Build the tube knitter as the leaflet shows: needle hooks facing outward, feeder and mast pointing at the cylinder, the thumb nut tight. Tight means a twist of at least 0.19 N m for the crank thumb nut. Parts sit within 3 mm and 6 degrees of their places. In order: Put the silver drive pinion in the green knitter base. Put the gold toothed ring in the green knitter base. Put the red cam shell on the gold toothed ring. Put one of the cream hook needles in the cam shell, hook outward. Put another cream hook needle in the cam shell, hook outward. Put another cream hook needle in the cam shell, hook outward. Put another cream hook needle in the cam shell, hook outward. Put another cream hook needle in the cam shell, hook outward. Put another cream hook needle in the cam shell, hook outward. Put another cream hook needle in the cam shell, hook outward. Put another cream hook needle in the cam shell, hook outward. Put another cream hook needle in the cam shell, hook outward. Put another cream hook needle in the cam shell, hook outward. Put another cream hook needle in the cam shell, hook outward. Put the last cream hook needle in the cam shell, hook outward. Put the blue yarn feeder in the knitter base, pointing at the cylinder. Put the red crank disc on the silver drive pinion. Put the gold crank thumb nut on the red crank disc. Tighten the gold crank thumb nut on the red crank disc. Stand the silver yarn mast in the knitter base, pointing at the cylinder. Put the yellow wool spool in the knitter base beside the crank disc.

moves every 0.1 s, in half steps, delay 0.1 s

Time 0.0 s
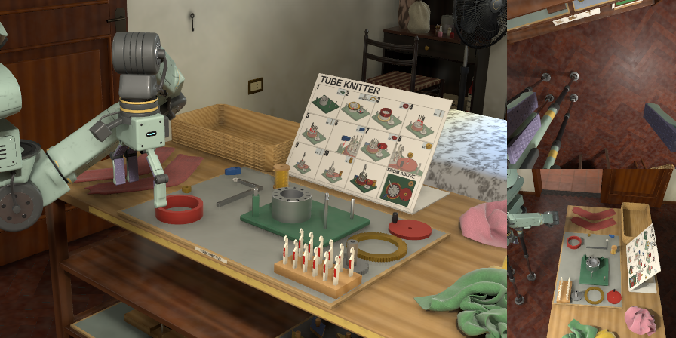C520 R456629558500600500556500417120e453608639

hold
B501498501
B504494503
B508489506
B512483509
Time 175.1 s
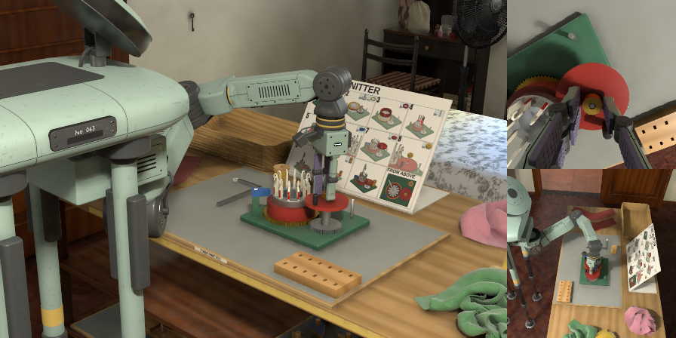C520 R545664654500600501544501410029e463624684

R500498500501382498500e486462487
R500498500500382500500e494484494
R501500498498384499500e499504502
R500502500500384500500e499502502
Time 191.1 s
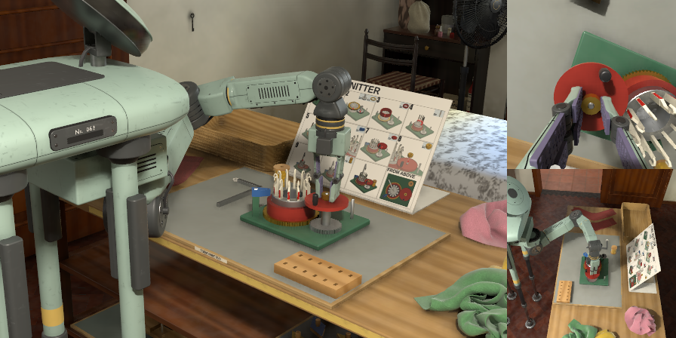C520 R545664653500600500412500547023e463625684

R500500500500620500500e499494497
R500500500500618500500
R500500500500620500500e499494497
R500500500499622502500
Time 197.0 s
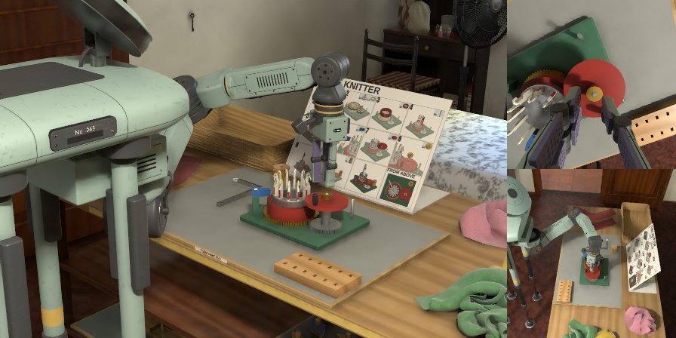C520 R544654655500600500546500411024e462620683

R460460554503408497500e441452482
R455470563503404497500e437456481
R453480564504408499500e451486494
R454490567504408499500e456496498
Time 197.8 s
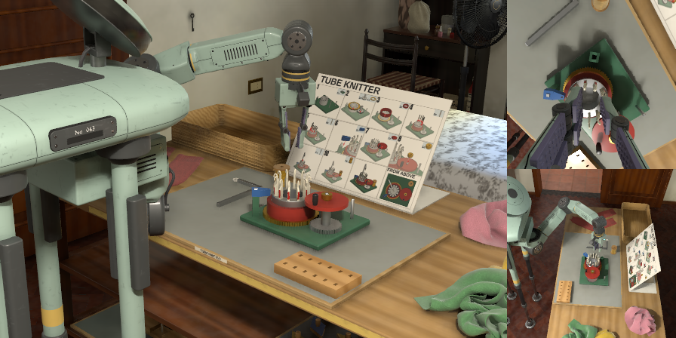C520 R525643681498600506596500529022e440608678

R452520566505406504500
R453524562505406504500e478508501
R457530559502408505500e484520509
R457542559501406504500
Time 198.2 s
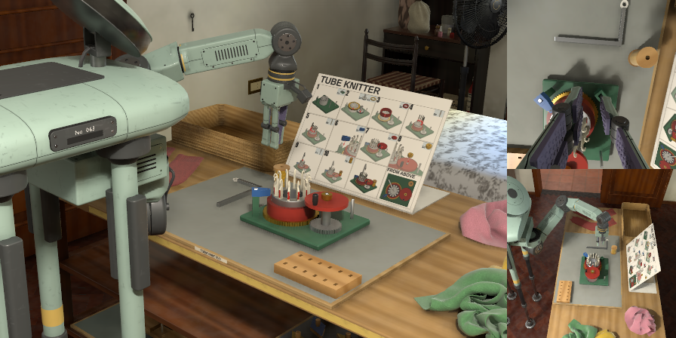C520 R515647695492599506555500584022e434609678

R460546554502406505500
R462552548502406505500
R468560544501406504500
R474568538499406504500
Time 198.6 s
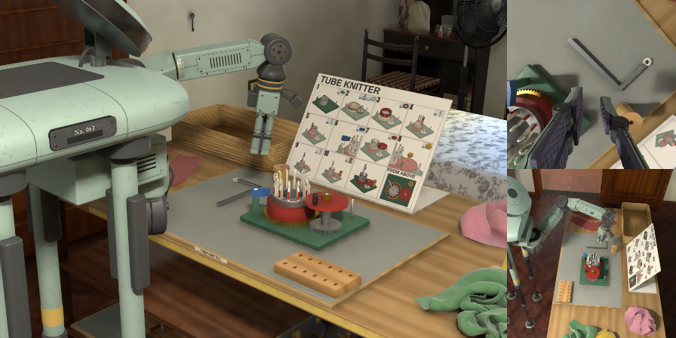C520 R507657707486599498488500599022e431611679

R477572530499410504500
R485578520499432502500
R492578512499456502500
R496550505500478500500
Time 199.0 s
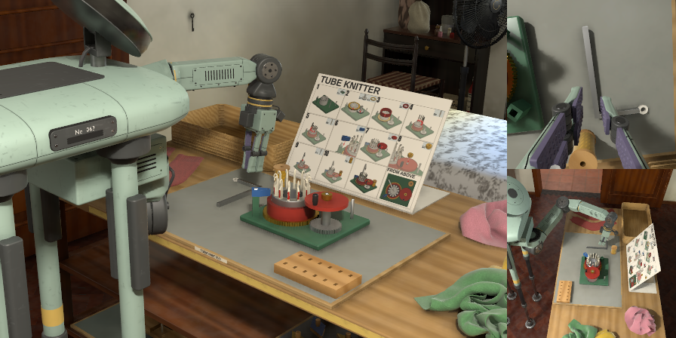C520 R502673714488599488432500573022e429616680

R499516502
hold
hold
R500506500
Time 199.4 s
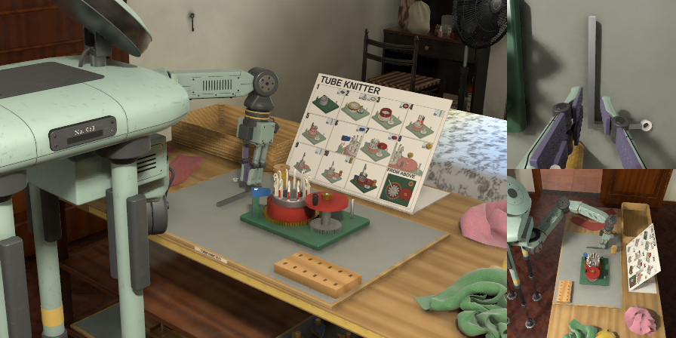C520 R501679715489599487425500566022e428619681

R499514497
R499524497
R498530499
R500528500
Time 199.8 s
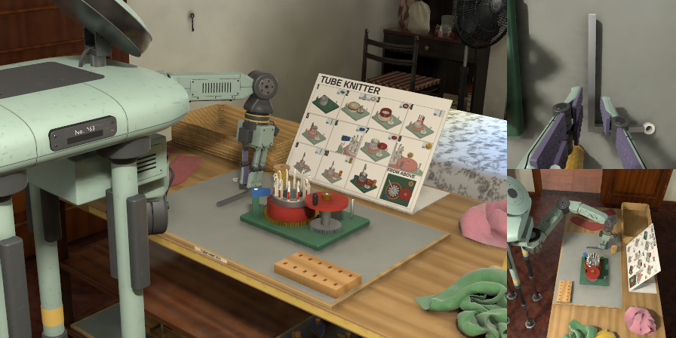C520 R501682714489599487425500567022e427620682

R500522500
hold
hold
R500502500500500500478
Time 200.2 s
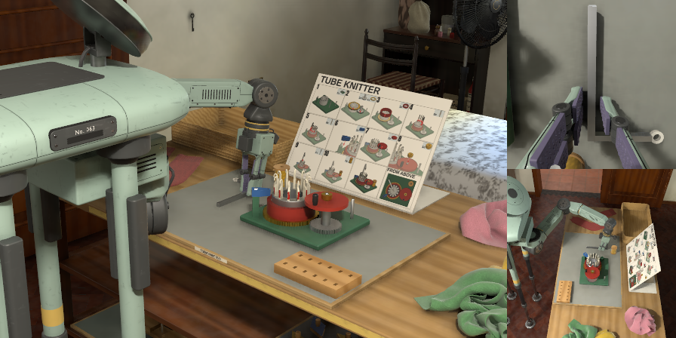C520 R501687714489599487425500567022e427622683

hold
hold
hold
hold
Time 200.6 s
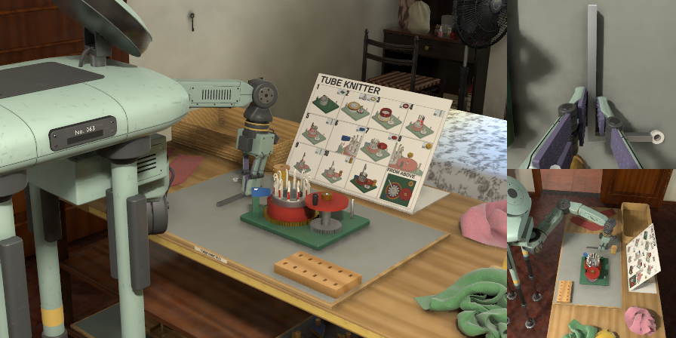C520 R501687714489599487425500567010e427622683

hold
hold
hold
R500470500
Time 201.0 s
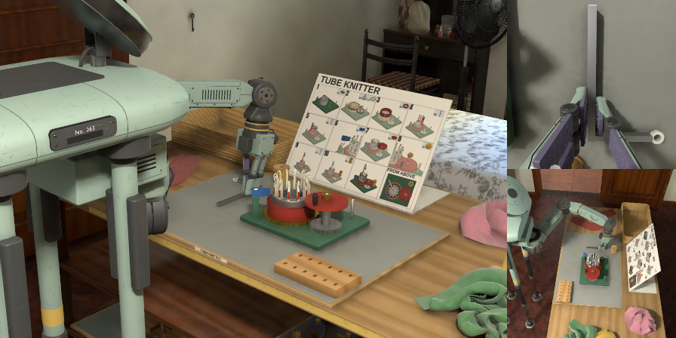C520 R501687714489599487425500567009e427622683

R501440498503500497500
R508428494527500477500e443496483
R513436492551500456500e387526472
R518438491564500443500e367526455
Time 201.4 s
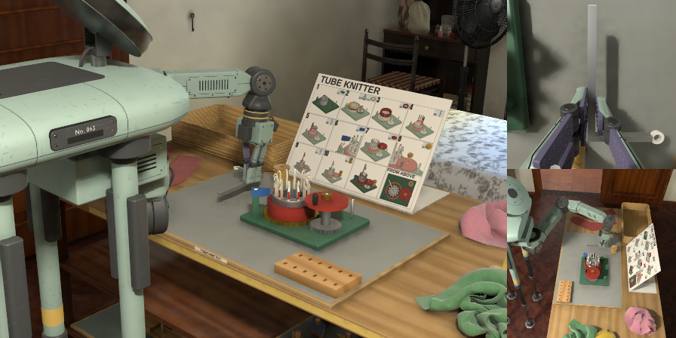C520 R502677714495600495425500567009e422619680

R521438488567500440500
R525438483567500438500
R524442481566504438500
R524444479561518438500
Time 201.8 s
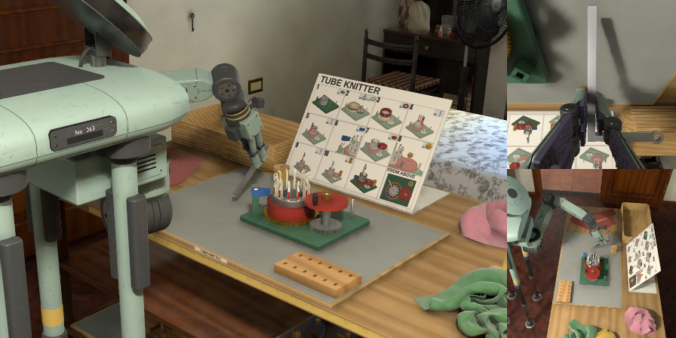C520 R506664711535584542425499566009e396624669

R527446477556532441500
R527444476550540439500
R526448473543542441500
R524462472526538462500
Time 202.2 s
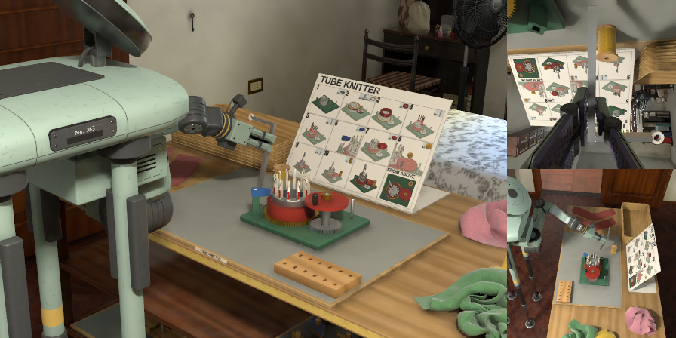C520 R512652706574537556439500579009e379648660

R522474474510534484500e483486482
R521482475501530498500
R521482475500530500500e494402485
R520482477500528500500e504422493
